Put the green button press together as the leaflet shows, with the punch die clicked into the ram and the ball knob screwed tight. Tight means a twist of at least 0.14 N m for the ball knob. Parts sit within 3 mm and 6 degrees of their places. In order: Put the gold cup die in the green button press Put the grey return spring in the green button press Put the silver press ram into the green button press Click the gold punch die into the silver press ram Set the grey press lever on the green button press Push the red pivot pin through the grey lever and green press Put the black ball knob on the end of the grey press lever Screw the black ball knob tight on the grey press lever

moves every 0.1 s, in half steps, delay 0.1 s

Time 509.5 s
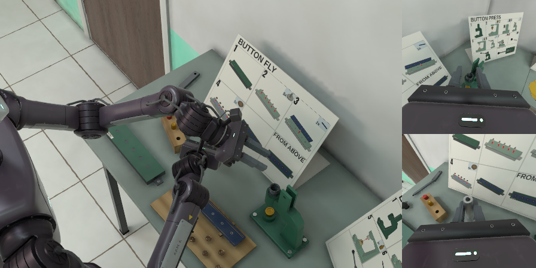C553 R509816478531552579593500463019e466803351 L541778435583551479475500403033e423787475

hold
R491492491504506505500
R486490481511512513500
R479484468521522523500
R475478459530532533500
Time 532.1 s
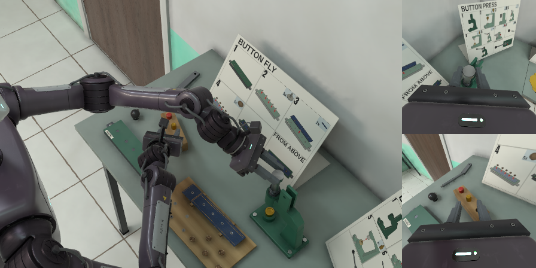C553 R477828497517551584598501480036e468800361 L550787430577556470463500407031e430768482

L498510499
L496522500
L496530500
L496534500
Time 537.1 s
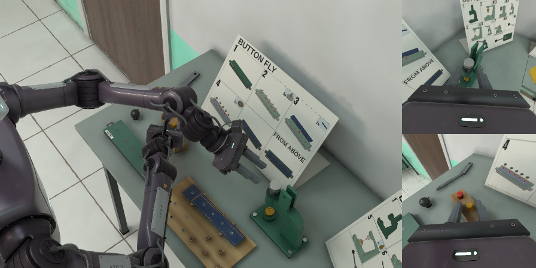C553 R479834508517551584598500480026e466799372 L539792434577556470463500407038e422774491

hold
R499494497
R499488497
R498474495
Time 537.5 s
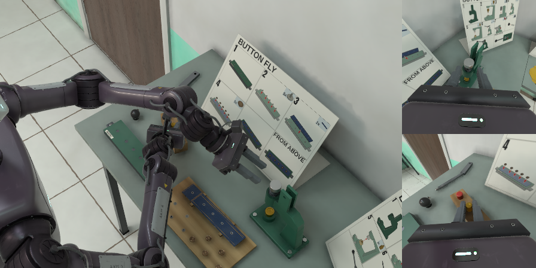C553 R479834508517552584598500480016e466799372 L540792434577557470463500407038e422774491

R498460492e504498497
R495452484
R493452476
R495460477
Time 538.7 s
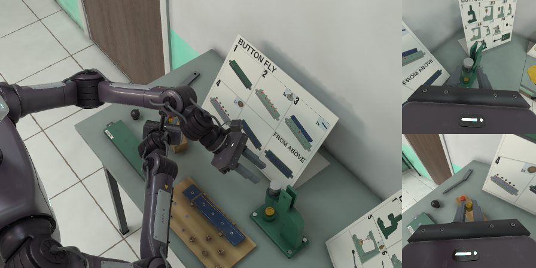C553 R477821501517552584598500480016e469798366 L539792435576555466461499408038e421774491

R475492422501498498500 L470504522484532484500
R477488405503498499500e498510408 L460506526478540481500
R488484397503498499500e498502401 L457508529476544478500
R510478403504498497500 L453510531477546476500
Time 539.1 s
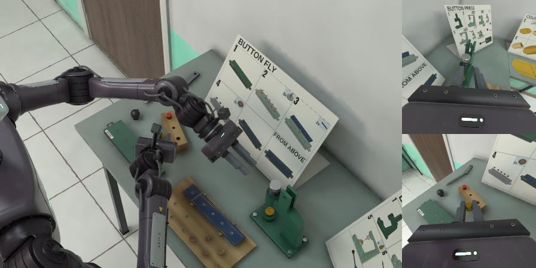C553 R473819483517550585598500481016e469800350 L532793440571540441438494422024e412779498

R533472411504496497500 L452508533476548478500
R554464418503494499500 L451506535474548477500
R569458421503494499500 L452506533476544478500
R570454420 L458506527478538481500
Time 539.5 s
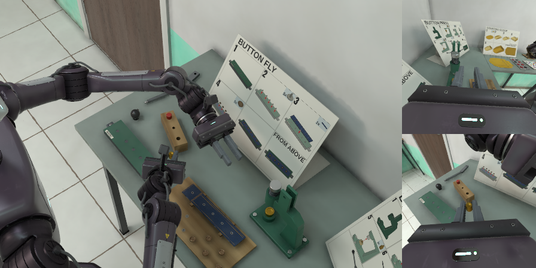C553 R481812464515548586599498484016e471795330 L522796447550515415414495449024e409778501

R563450416501496498500 L465502522484530484500
R555448414498496499500 L475498516490520490500
R550448413497496501500 L484496509496512495500
R547452428 L490498501497506496500
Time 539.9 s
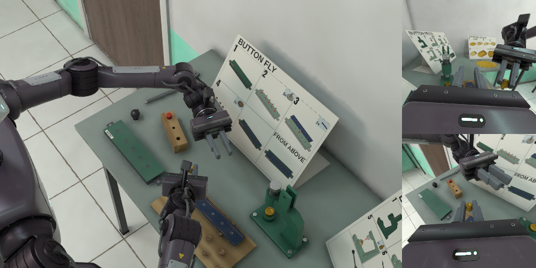C553 R495802445513548587599498486016e473781313 L516796452533501406406499467024e416771500

R549456449496498503500 L493500501e507494499
R558462486496498503500 Le503496502
R564470521496498503500
R558482544
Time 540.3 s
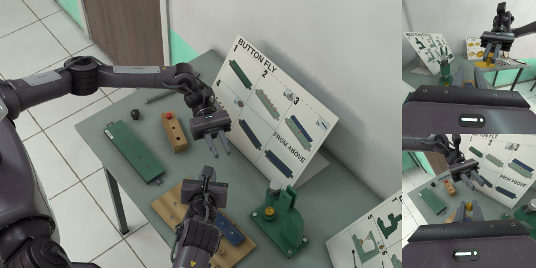C553 R507793437510550586599499488016e474772307 L515796452532500405405500468024e417769500

R548488549
R532490536 L495496497500502500500
R516492520
R507496508 L495496497
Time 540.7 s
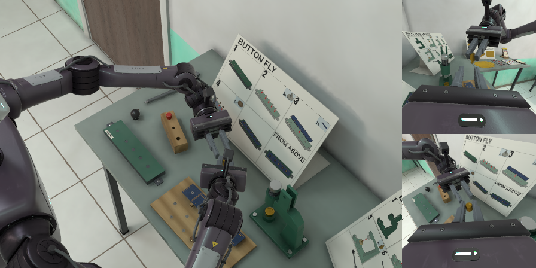C553 R517791446510551585599500489016e481774319 L515796453531500405405500469024e417769500

R503498504
hold
hold
hold
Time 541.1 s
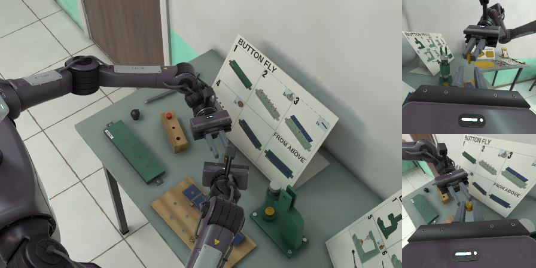C553 R518791447510551585599500488016e482774321 L515796453531500405405500469024e417769500

hold
L498496492
L499496486
L502498476500498500500
L503498470
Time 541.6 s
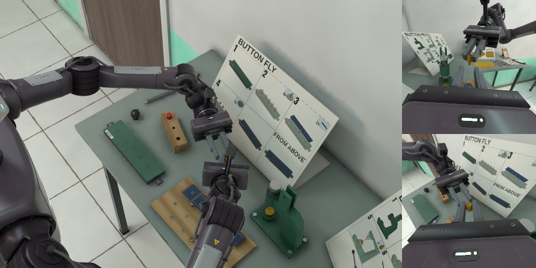C553 R518791447510551585599500488016e482774321 L516796451531500405405500469024e417769499

L505496471
L503496474
L501498482
L499498490
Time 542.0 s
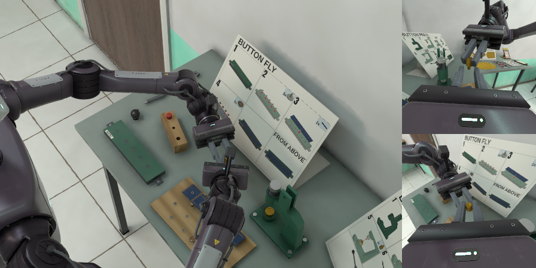C553 R518791447510551585599500488016e482774321 L517796445532500405405500468024e417771498

L497498496
hold
L496498500500500500476
hold
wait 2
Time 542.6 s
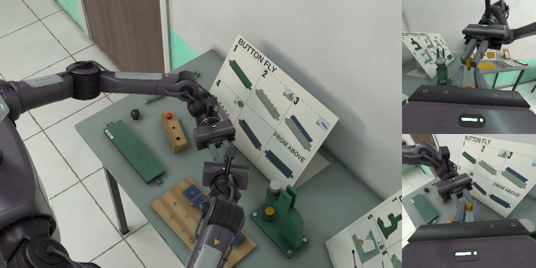C553 R518791447510551585599500488016e482774321 L518796444532500405405500468024e418771497

hold
hold
R498498499497500501500
hold
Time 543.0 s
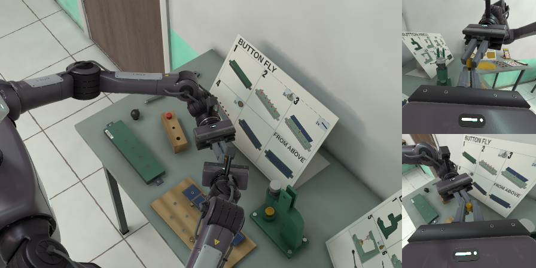C553 R518791447510551585599500488016e482774321 L518796444532500405405500468006e418771497

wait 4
L495498502
hold
hold
hold
R498498499500500500515
hold
hold
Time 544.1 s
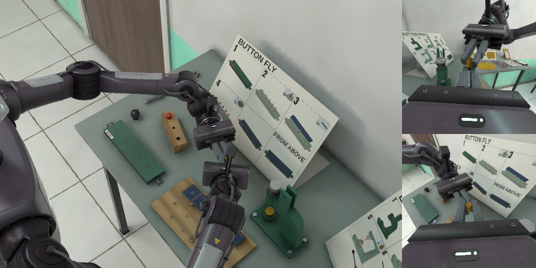C553 R518791447510552585599500489016e482774322 L518796444532500405405500468006e418771497

hold
hold
hold
R495494493
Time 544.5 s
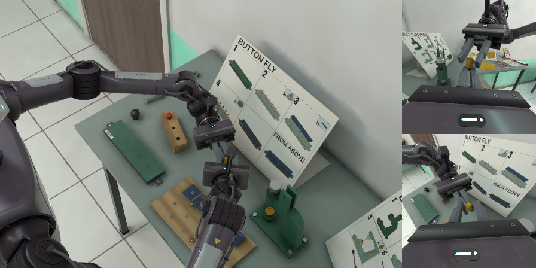C553 R518791447510552585599500489031e482774322 L518796444532500405405500468007e417771498

R494484478
R493478467
R493478464
R494482474 L495498497497500510500
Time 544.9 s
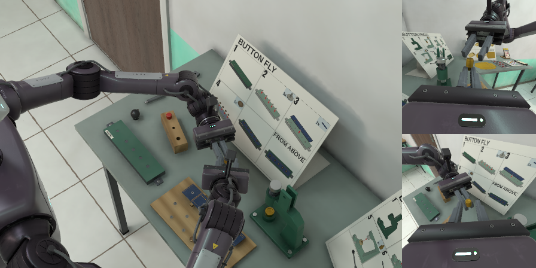C553 R517787442510552585599500488031e481772318 L518796444532500405405500468007e417771498

L496498500490500531500
R497498498 L497498501482500557500
R497500501 L497498501474500579500
L497498498469500593500
